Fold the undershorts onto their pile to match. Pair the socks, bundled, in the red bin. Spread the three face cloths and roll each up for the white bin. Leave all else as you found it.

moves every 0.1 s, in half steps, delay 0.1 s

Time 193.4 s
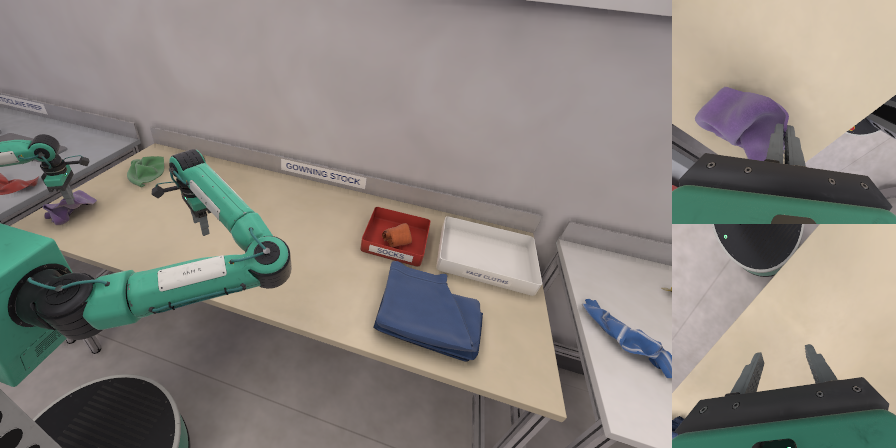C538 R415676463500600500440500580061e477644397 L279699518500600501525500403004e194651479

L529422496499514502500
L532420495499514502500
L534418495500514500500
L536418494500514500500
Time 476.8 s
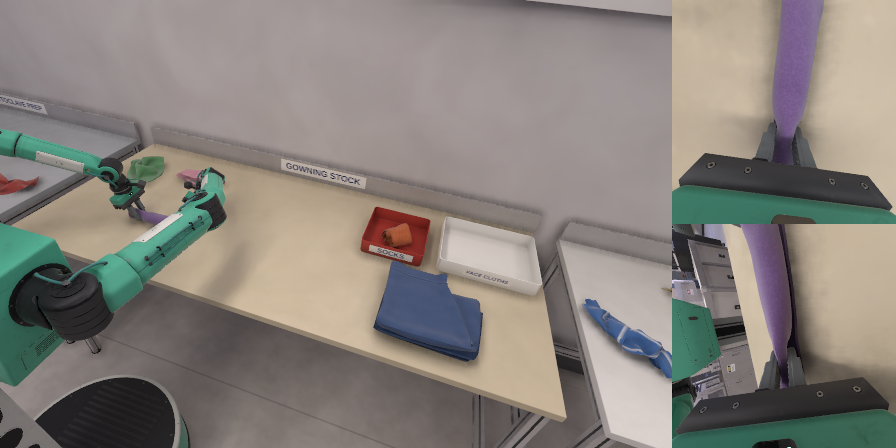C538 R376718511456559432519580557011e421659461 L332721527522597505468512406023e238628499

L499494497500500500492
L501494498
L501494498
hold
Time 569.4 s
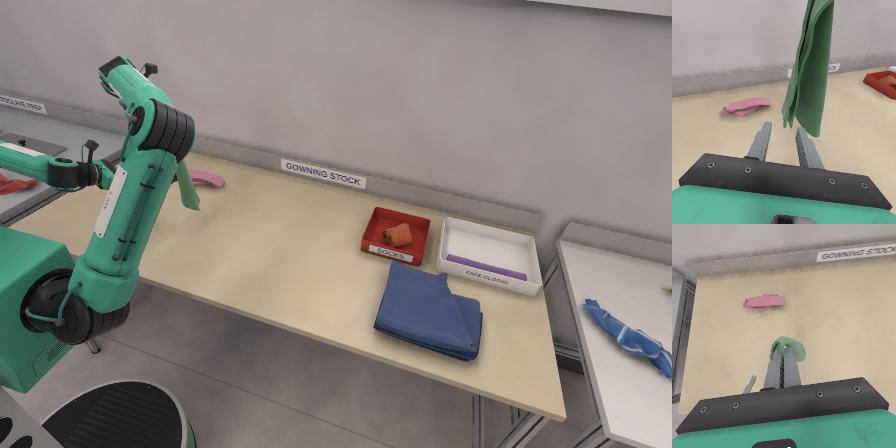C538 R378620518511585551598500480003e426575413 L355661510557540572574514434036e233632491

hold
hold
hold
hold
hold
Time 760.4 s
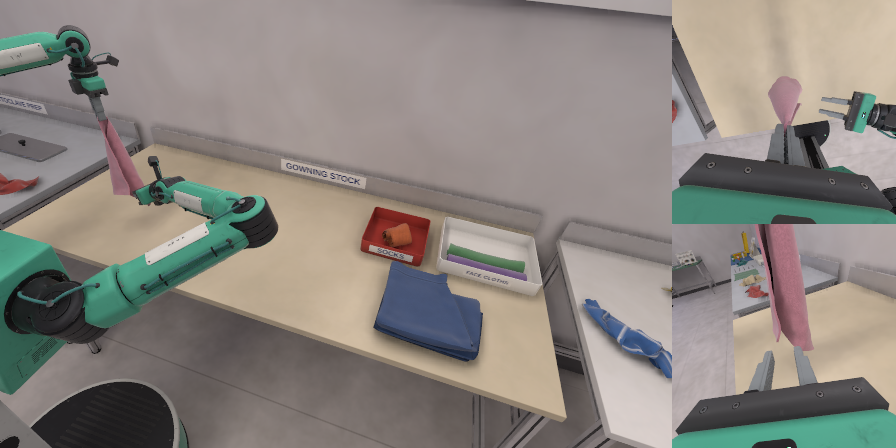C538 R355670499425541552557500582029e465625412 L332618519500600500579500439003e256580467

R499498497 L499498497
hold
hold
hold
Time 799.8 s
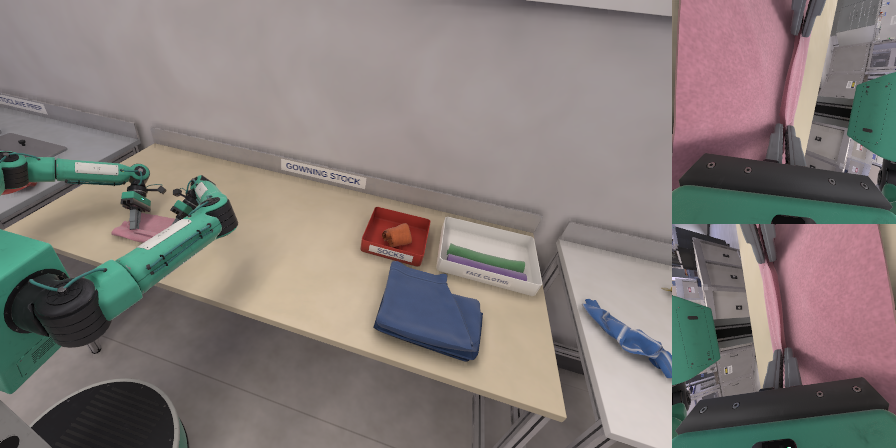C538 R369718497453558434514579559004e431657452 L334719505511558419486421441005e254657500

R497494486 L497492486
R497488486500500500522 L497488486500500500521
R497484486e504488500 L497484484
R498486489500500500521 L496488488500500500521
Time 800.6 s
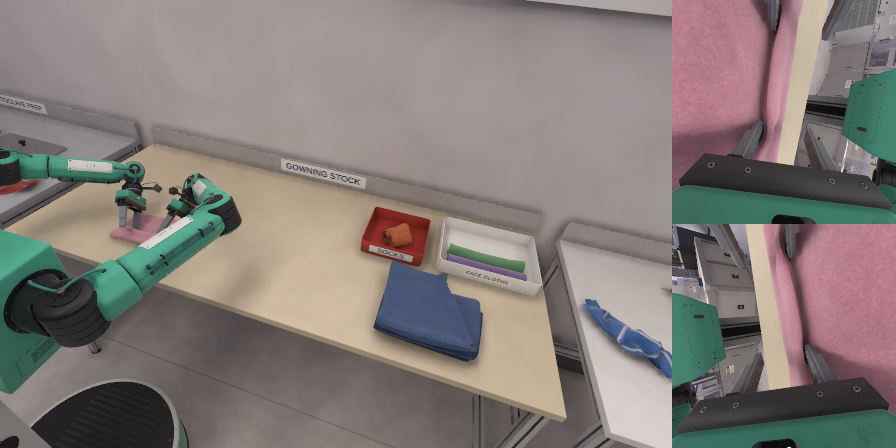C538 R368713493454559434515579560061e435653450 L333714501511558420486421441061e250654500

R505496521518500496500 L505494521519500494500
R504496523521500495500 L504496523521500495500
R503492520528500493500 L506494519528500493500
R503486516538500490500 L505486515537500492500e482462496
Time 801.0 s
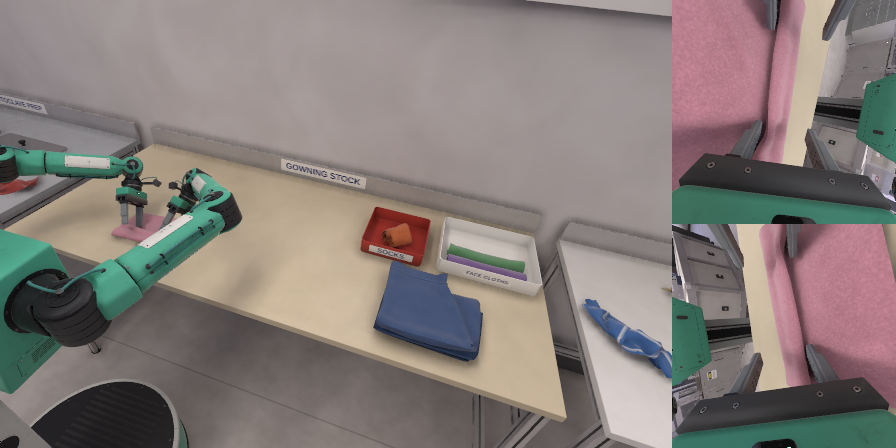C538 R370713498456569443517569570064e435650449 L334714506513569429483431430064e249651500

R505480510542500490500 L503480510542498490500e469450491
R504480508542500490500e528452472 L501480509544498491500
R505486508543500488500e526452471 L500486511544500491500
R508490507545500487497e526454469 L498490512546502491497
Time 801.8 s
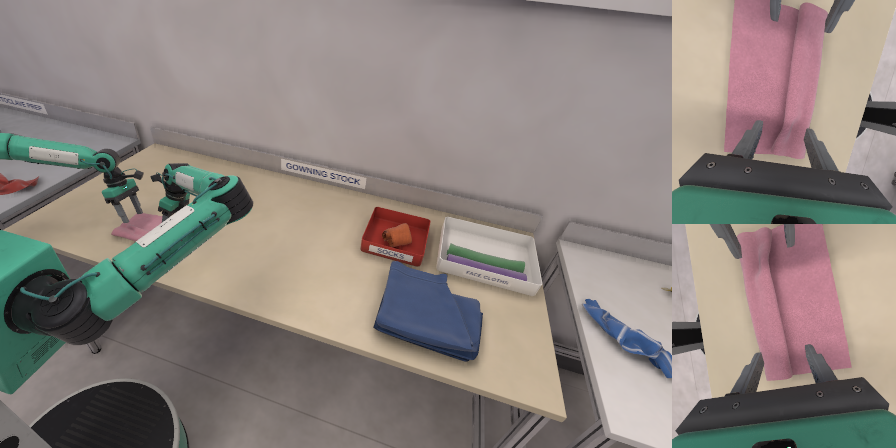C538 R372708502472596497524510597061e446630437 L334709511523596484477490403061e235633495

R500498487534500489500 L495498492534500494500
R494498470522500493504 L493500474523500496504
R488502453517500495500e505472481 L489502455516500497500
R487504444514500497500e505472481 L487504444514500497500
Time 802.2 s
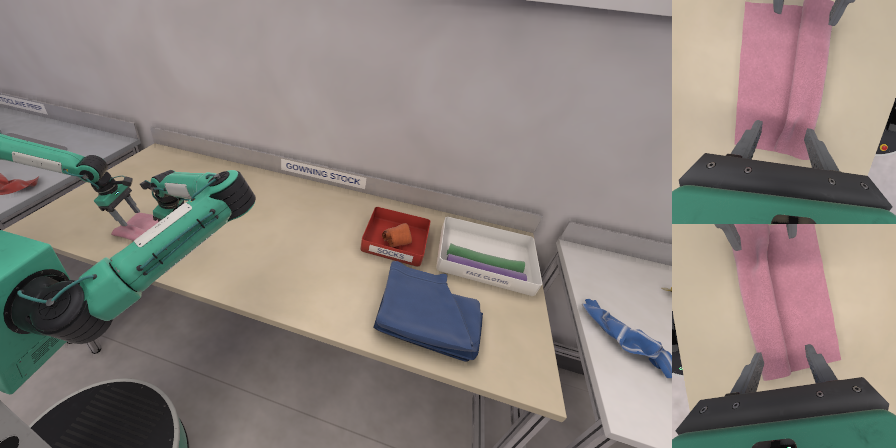C538 R372708498479596519523486596065e449622431 L333709508527596507477513404065e230628492

R492502459 L490502458510500497500
hold
R500500500500500500500
R500500500
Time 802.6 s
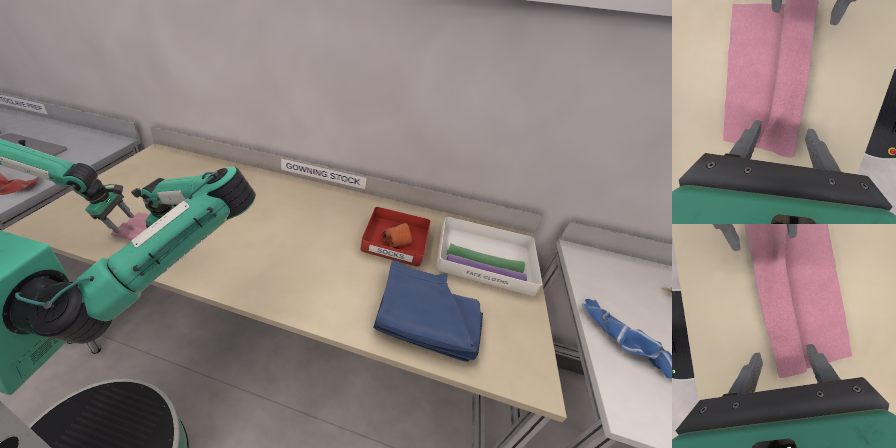C538 R371709492480595523523481595065e450618428 L331710502529595512477519405065e228626490

hold
hold
R499498497
hold
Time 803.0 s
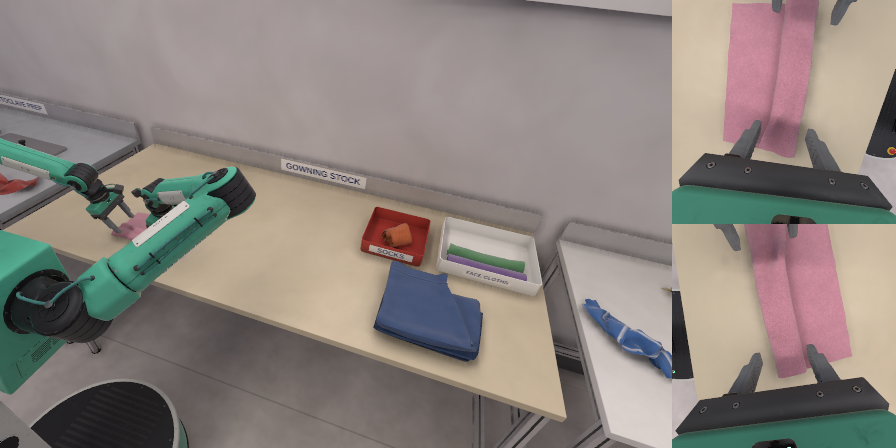C538 R371709492480595523523481595065e450618428 L331710502529595512477519405065e228626490

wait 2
R500514511502496501509 L499514504502496501509
R499530521503492499508 L497530509504492500508e511508506
R498540516503494499500 L499540508
R500536506 L499538502
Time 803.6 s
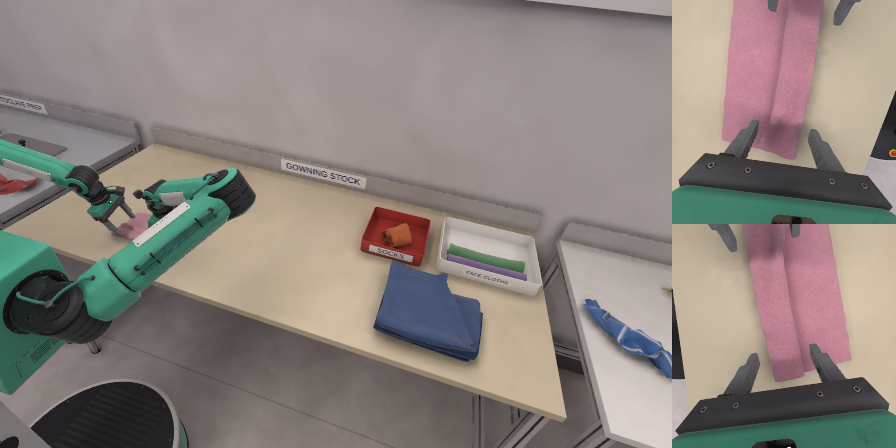C538 R371712494480595523521481596073e449621430 L331713503528595514480520404073e229626491

R501530498 L499530497500498500500
R500524496500500500485 L500522496500498500485
R500514496 L499514497
R501506498500500500488 L500506500500500500490
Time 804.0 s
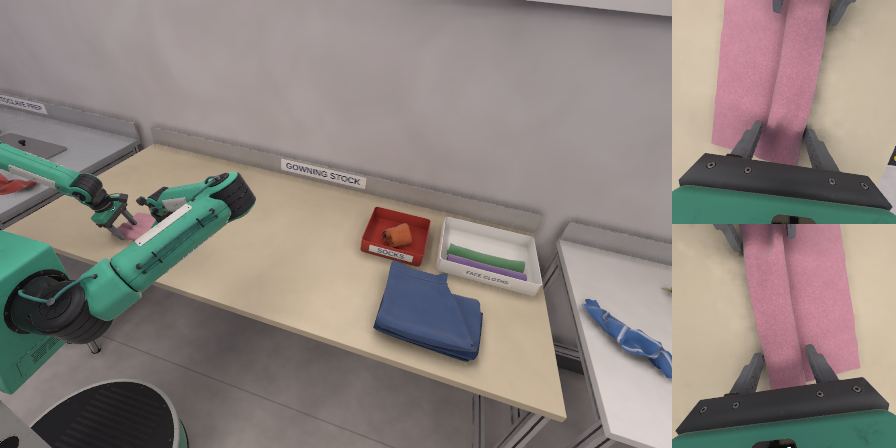C538 R371719495480595524520480596058e449624433 L331720503528595514481520404058e230630492

L500502500500500500490
R499502497500500500490 L501502498500500500490
R499502497500500500490 L499502497500500500490
R500502500500500500497 L501504498500500500494
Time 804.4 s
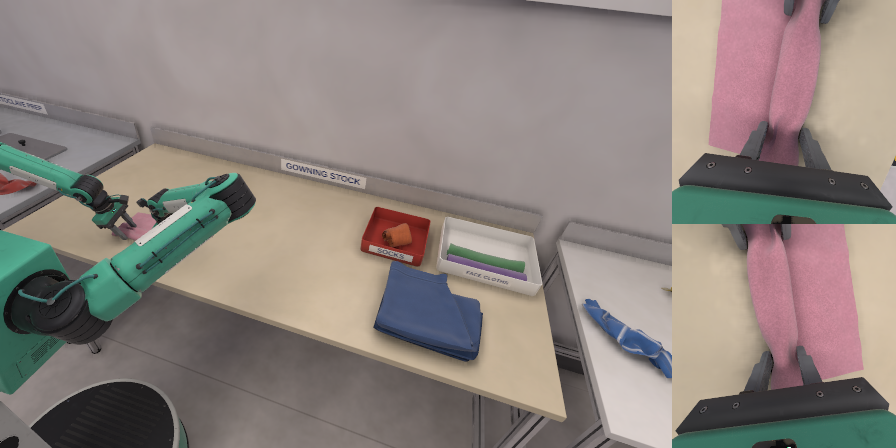C538 R371720495480595524520480596036e449625433 L331721503528595514481520404040e230630492

R500500500
hold
R501498498500500500490 L501502498500500500490
R501500498
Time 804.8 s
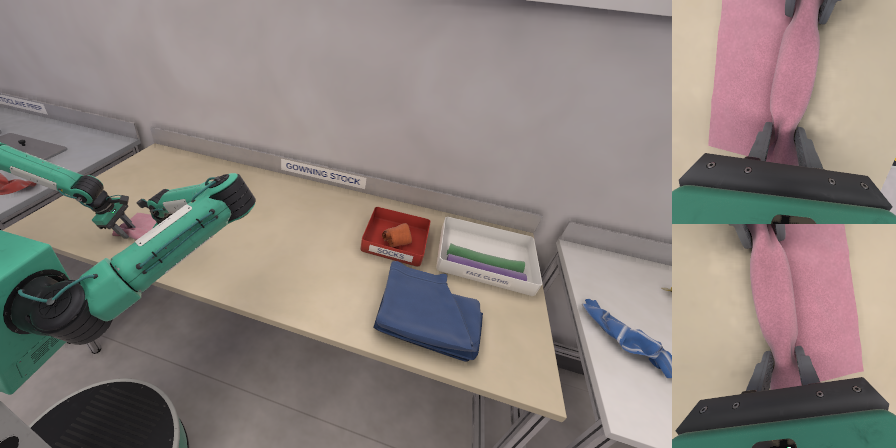C538 R371721495480595524520480596033e449626433 L331721503528595514481520404034e230631493

R501500498502500501497 L499502497500500500497
hold
R499498497500500500495 L499500497500500500493
hold
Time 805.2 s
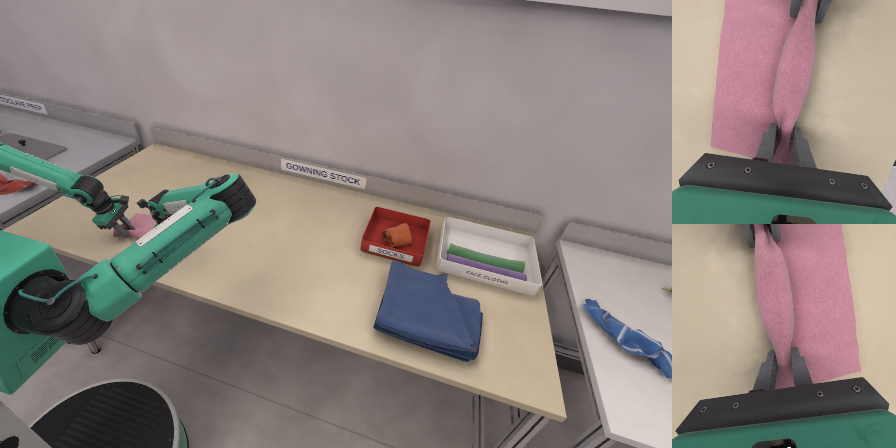C538 R371721495479595524520480596021e449626433 L331722503528595514481520404022e230631493

R501496498500500500493 L499500497500500500493
R501494498 L499498497
R501494498500500500493 L499496497500500500493
R499494497e495494502
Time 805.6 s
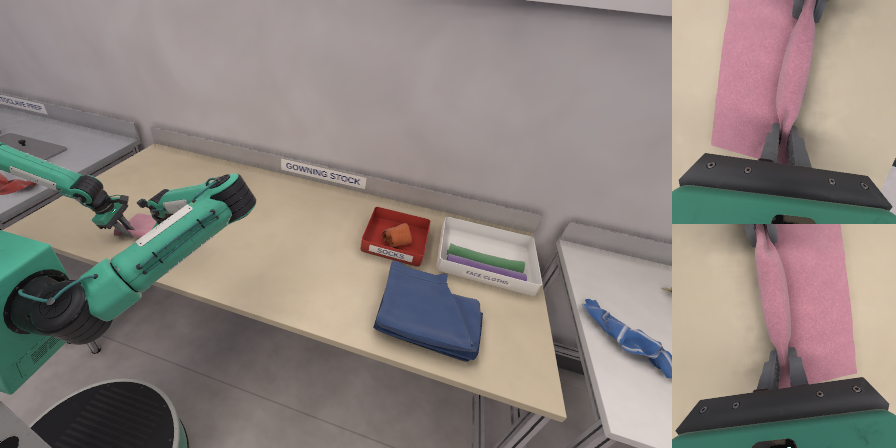C538 R371720495479595524520480596014e449625433 L331721503528595514481520404014e230631492

R501494498 L498496499
hold
R501498498500500500495
hold
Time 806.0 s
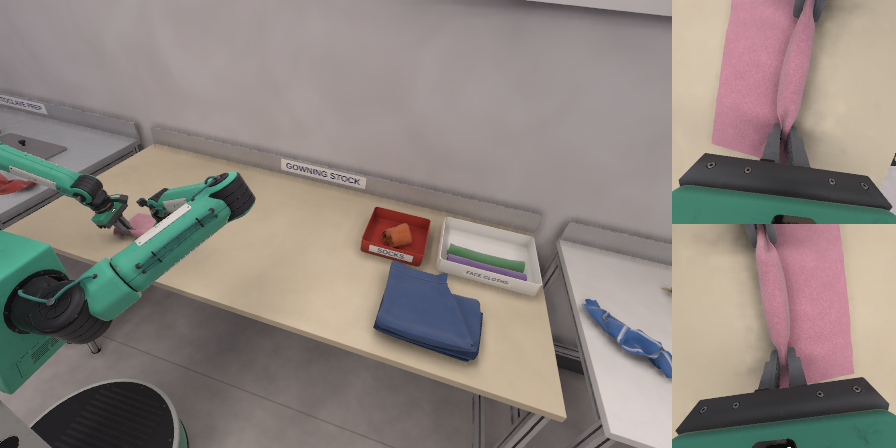C538 R371720495479595524520480596011e449624433 L331721503529595514481520404011e230630492

L499498497
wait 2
R502496501478500502500 L500496500479500505500
R502494501457500507500 L499494502458500510500
R501494503447500510500 L500494504446500512500
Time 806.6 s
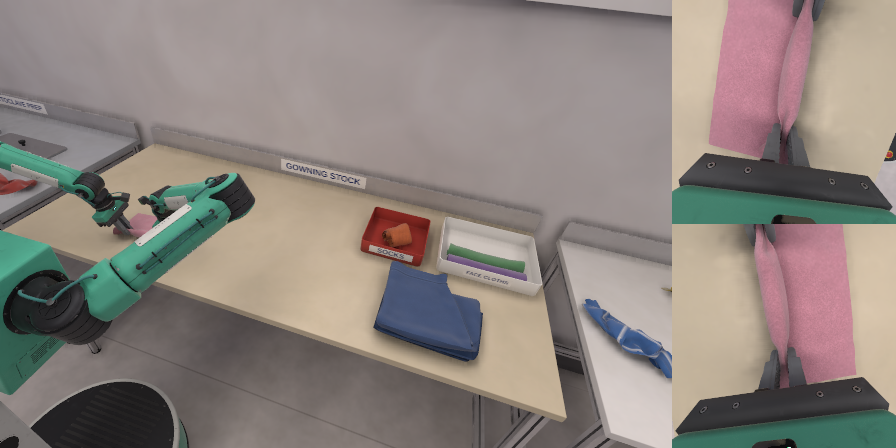C538 R371719495478596514520490597011e448625434 L331720503526596505480510402011e230631492

R501494503447500510500 L499494502445500511500
R502492501445500510500 L500494500445500510500
R500494500445498511500 L500494500445500510504
R500494500446500512500 L500492500445502511500e551540519
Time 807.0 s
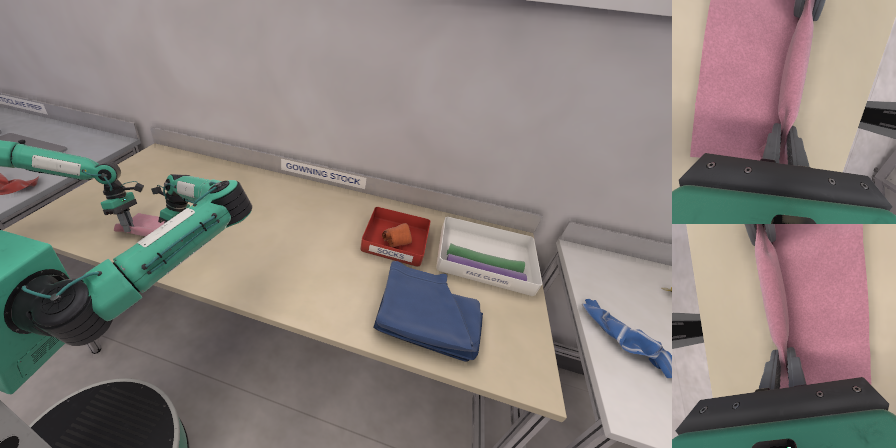C538 R371718496469591472519535592011e443638442 L331719505518591463482466408010e236641496

R502494501447500510500 L500492500447502510500
R502494501452500510504 L502494501452500510500
R501498503454498509500 L499498502453500510500
R501500503457498507500 L499500502456502509500
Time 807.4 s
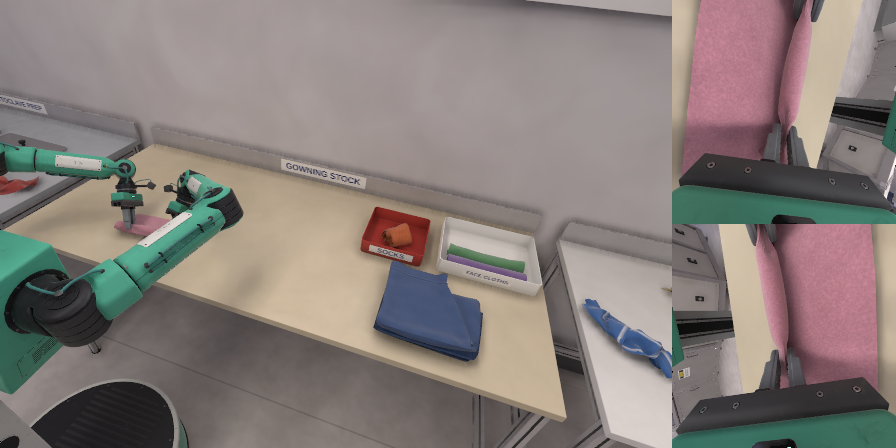C538 R371717497463575445515563576010e436646448 L331718505513575436485437424010e244647499

R501502503461500507500e443548534 L499500502460502509500
R501500498475500504500 L500500500475500505500
hold
hold
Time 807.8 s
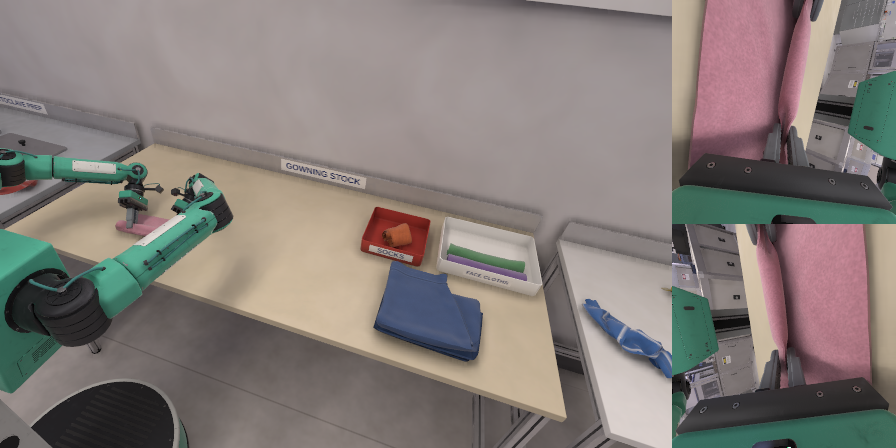C538 R371718498461559430512579560010e427654454 L331719506510559420488421440010e252655500

hold
hold
R499492491500500500512
R498484482500500500530
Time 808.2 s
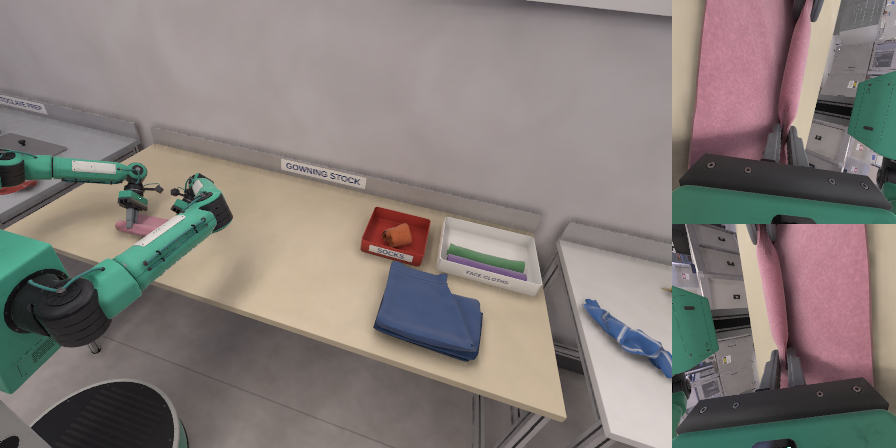C538 R371717497461559430512579560022e428654454 L331719506510559420488421440010e252655500

R498480482
R500486489498500499518
R500486496
R501492498503500499504
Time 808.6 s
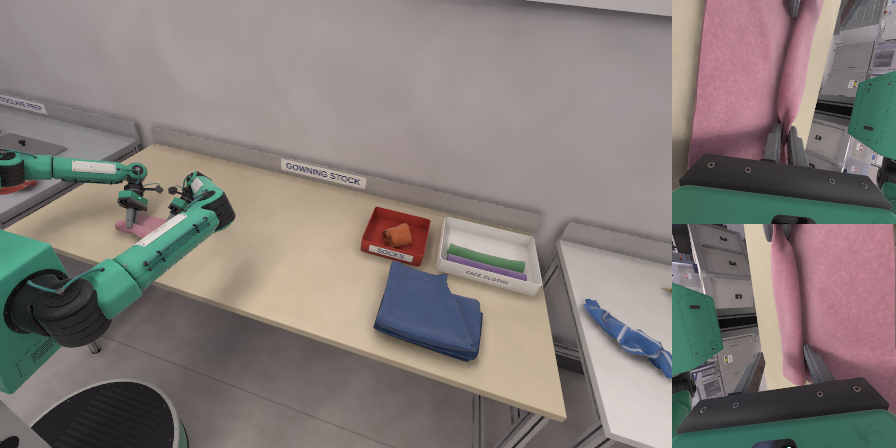C538 R371714495461559429512580559058e429652453 L331719506510559420488421440010e252655500

R502494507509500499500
R503496516514500497503
R502498522518500496500
R504498523520500497500 L499498497
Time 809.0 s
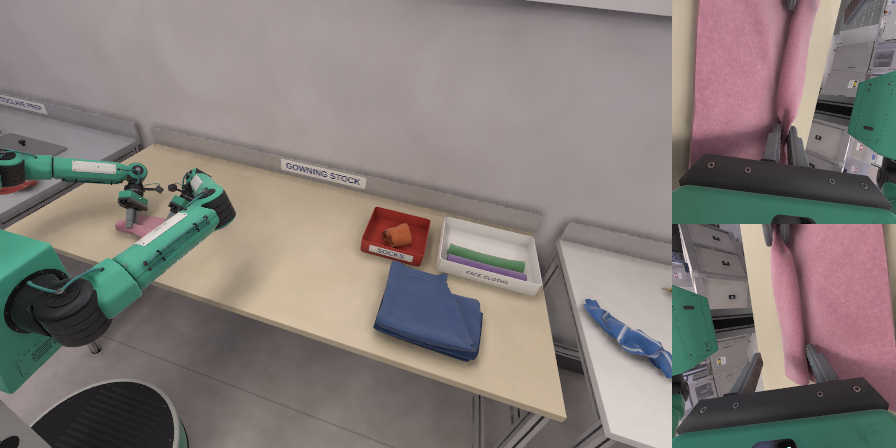C538 R371713497462564434513575565064e430650453 L331719506510559420488421440010e252655500

R506492519529500496500
R503486514537500492500
R502480511542500490500
R503480510544500491500e529448473
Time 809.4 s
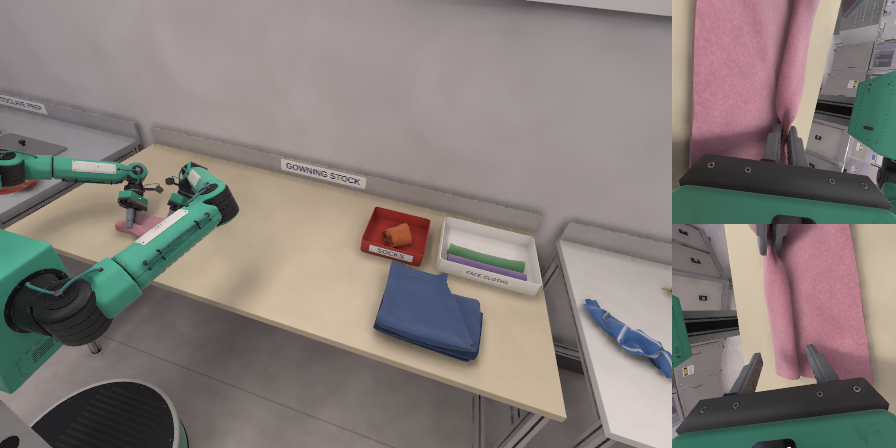C538 R372712502465579450516558580064e433644450 L331719506510559420488421440010e252655500

R503484510545500493500e531450469
R501488509546502491497
R502490507546502491500
R502490505546500491497
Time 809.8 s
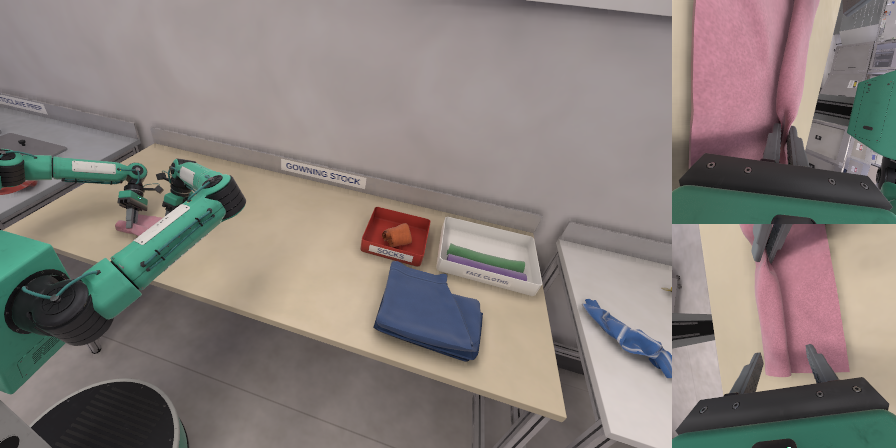C538 R372709504472594483519523595061e442631441 L331719506510559420488421440010e252655500

R502494505546500491500
R500496500546500491503
R497502484541500492500
R494508470534500494500
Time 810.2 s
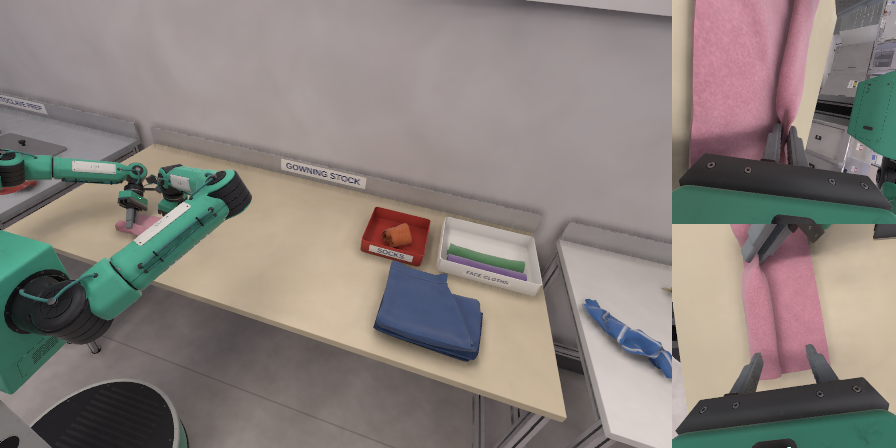C538 R373708505477597512520493598063e446625436 L331719506510559420488421440010e252655500

R494506476518500496500e502476488
hold
R499498497500500500500
hold
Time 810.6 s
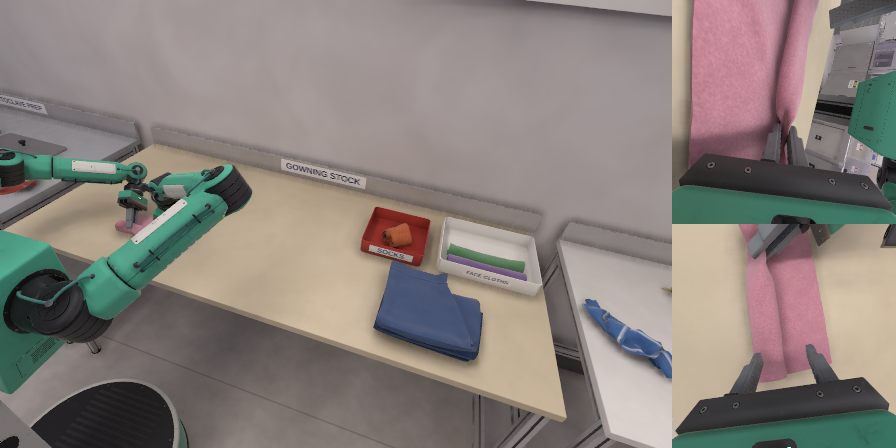C538 R372709501480595523519481596063e447619432 L331719506510559420488421440010e252655500

hold
R493514478497500503507
R489530462493500506505
R493540467494500504500
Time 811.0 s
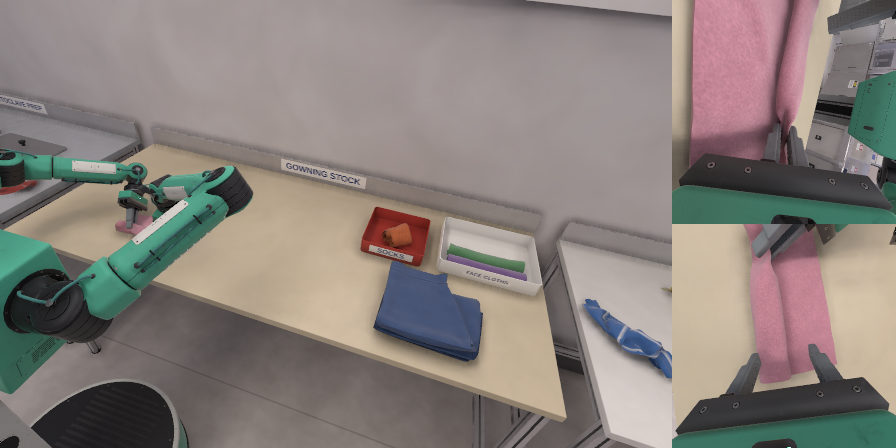C538 R371712498478595521520483597069e448620432 L331719506510559420488421440010e252655500

R497538486
R498532495
R498522499500500500487
R500512500
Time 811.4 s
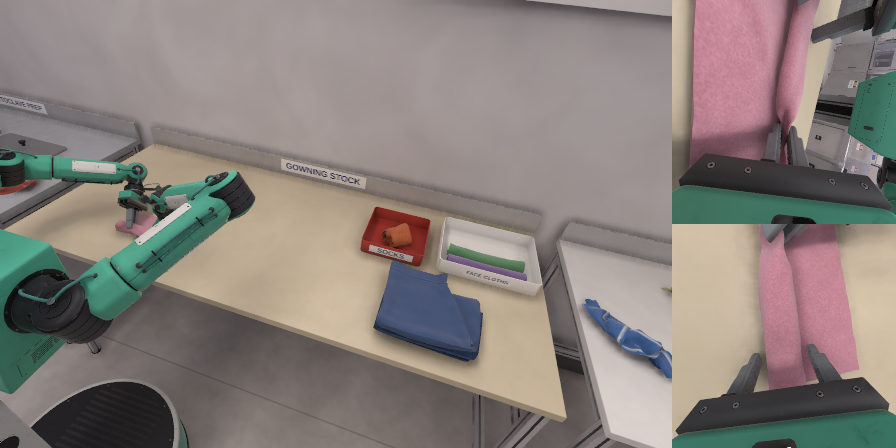C538 R370720496477595520520485597055e448624433 L331719506510559420488421440010e252655500

R500504500500500500491
hold
R501498503500500500493
R502496507
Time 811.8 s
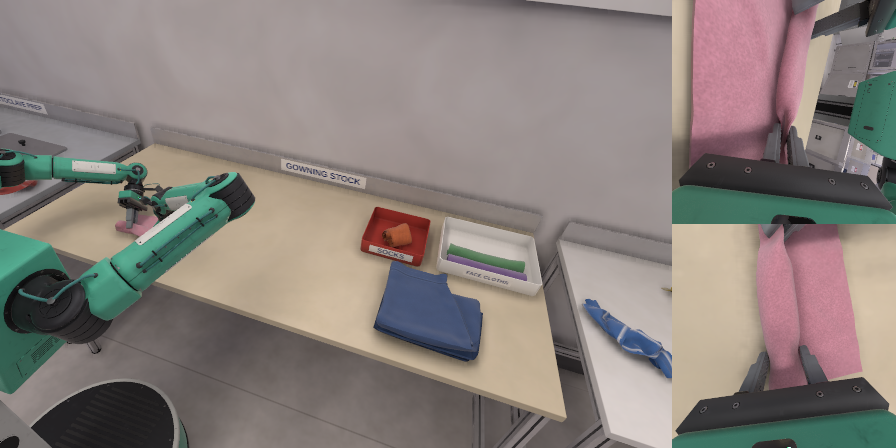C538 R370720496477595519520485597039e448625434 L331719506510559420488421440010e252655500

R502494507500500500493
R500492506
R500492506501500498490
R502494507503500499500
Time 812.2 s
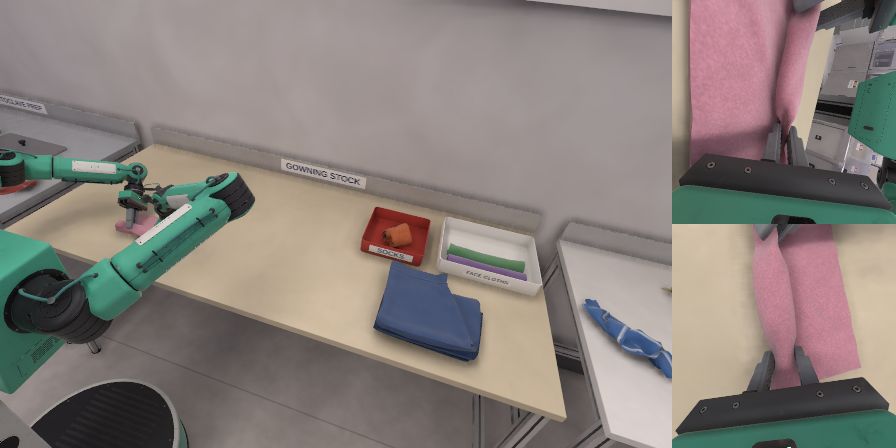C538 R371719498477595519520485597023e448625434 L331719506510559420488421440010e252655500

R503494510503500499490
R503492510502500501500
R502492511504500501493
R501494509504500500500
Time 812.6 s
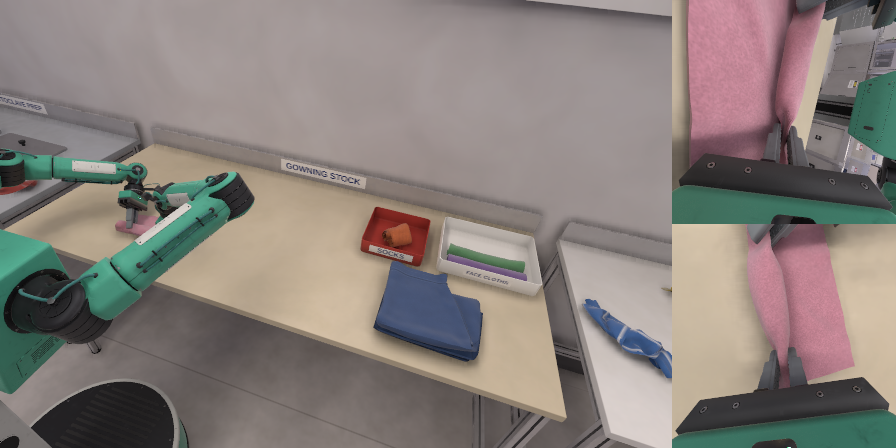C538 R371718500477595521520484597009e448625434 L331719506510559420488421440010e252655500

R500496504
hold
hold
R501498498502500501504
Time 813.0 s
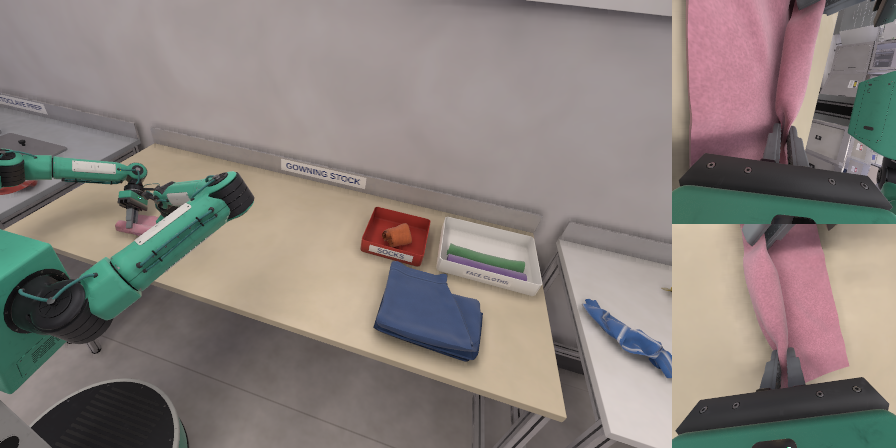C538 R371718502477595522520482596009e448625434 L331719506510559420488421440010e252655500

hold
hold
hold
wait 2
L497490490500500500512
